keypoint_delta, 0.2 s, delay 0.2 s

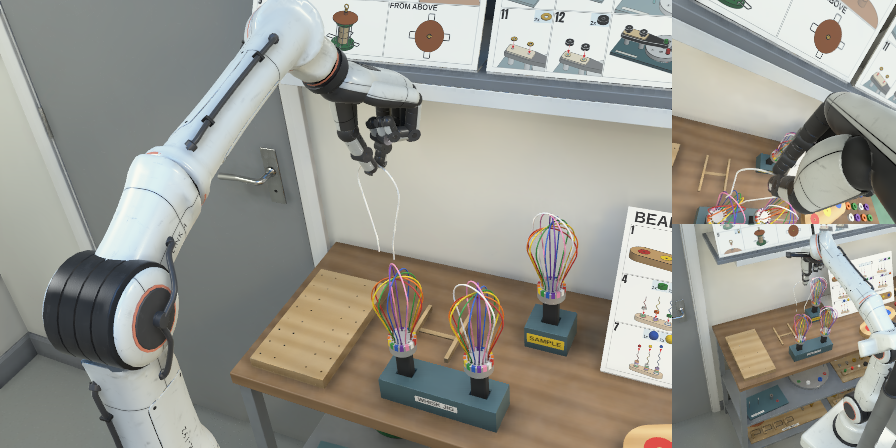R -28 628 1047, 0 100 2, 77 -1 63, 0, tips 21 55 176, 23 76 178, 9 62 100, -14 58 89, -30 56 81. Base. Camera 1098, -8 57 81, 99 14 0

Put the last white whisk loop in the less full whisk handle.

R506505489501499497501500497t500502500i500498500m500500500r500500500l501500501 B500500500
